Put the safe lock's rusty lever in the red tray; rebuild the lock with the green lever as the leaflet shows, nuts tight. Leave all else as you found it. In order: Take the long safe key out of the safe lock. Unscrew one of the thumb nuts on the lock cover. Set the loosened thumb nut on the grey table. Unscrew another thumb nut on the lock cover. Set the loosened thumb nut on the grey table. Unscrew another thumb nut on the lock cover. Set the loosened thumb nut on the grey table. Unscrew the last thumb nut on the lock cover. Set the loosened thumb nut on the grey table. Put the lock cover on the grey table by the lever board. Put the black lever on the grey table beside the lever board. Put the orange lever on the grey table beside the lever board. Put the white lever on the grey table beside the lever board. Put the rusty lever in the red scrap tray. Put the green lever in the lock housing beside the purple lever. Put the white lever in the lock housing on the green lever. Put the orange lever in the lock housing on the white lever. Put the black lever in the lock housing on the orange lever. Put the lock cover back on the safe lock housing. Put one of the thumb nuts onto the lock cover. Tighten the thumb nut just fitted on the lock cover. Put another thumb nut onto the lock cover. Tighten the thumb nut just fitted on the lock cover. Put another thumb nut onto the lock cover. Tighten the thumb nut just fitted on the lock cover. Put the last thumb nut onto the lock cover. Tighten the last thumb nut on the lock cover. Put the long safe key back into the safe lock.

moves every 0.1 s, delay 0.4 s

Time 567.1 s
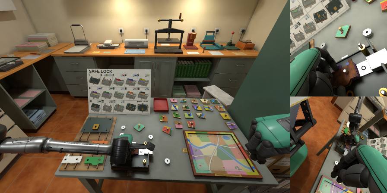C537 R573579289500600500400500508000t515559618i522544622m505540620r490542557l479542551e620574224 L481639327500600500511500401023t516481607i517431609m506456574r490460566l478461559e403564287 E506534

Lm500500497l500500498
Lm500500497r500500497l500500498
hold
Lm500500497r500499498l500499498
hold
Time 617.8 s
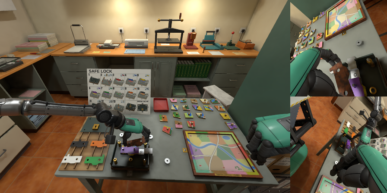C537 R573579289500600500400500508000t515559618i524548625m505540620r490542560l479541554e620574224 L490623331500600500405500469082t515501624i523404626m506404625r490458556l478459552e401537292 E506534

L509498515500485500500
L508500514500485500500
L509499515500485500500
L511500515500486500500
L511500515501486500500
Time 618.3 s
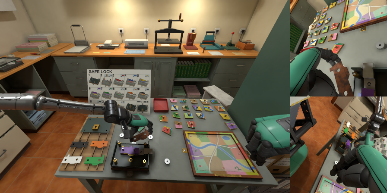C537 R573580289500600500400500508000t515559618i524548625m505540620r490542560l479541554e620574224 L496623340500600500417500445082t514501624i524405626m507404625r490457556l478458551e406538296 E506534

L511501514501486500500t502488501i499505500
L511500515500485500500
L511501516500485500500e519504508
L512501515501485500500t500491500i500505500m500505500
L512501514501486500500t500493499i500505500m500505500
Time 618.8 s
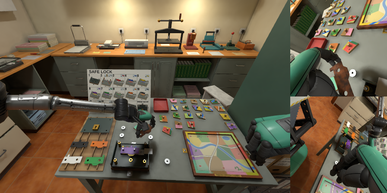C537 R573580289500600500400500508000t515559618i524548625m505540620r490542560l479541554e620574224 L501623347500600500434500425082t514501624i524405626m507404625r490457556l478458551e413542299 E506534

L511501514500486500500t499502499i500502500r500503510l501503509
L511501515500485500500t499499499i500503499m500505500
L512501514500485500500t499498500i500503500m500505500
L512501514501486500500i500504500m500505500
L511502514501487501500t500496500i500505500m500505500
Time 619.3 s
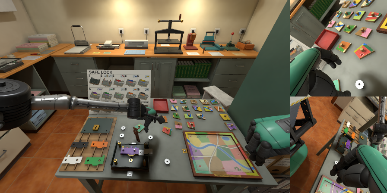C537 R573580289500600500400500508000t515559618i524548625m505540620r490542560l479541554e620574224 L507624355500600500456500410057t516486625i524413626m506413625r490457556l478458551e423545303 E506534

L510501513500487501500t500497500m500505500e524502505
L508501510500489500500t500497500i500505500m500505500
L505501507501493500500t500497500i500505500m500505500
L503499504501497500500t500496500i500505500m500505500
Lt500496500i500505500m500505500
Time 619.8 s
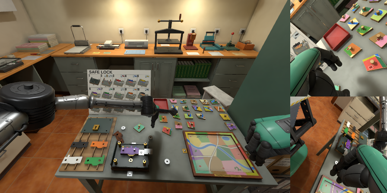C537 R573580289500600500400500508000t515559618i524548625m505540620r490542560l479541554e620574224 L513625363500600499481499402049t515483625i524419625m506421625r490460566l479461560e435548306 E506534

Lt500496500i500505500m500505500
L499500500500500500500t500496500i500505500m500505500
Lt500495500i500505500m500505500
L500500500t500495500i500505500m500505500
Lt500495500i500505500m500505500
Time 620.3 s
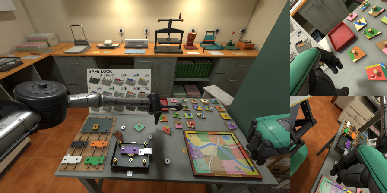C537 R573579289500600500400500508000t515559618i524548625m505540620r490542560l479541554e620574224 L515624365500600500490500400036t515478625i524426625m506429625r490460566l479461560e439548306 E506534

Lt500495500i500505500m500505500
Lt500495500i500505500m500505500
Lt500495500i500505500m500505500
Lt500495500i500505500m500505500
Lt500495500i500505500m500505500
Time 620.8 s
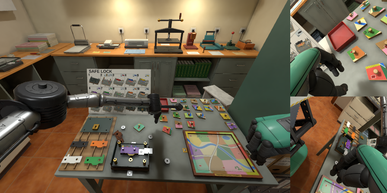C537 R573579289500600500400500508000t515559618i524548625m505540620r490542560l479541554e620574224 L514625365500600500490500400021t515471625i524434625m506437625r490460566l479461560e439548306 E506534

Lt500495500i500505500m500505500
Lt500495500i500506500m500505500
Lt500494500i500506500m500504500
Lt500497500i500503500m500501500
Lt500494498i499503499m500504499l500500499
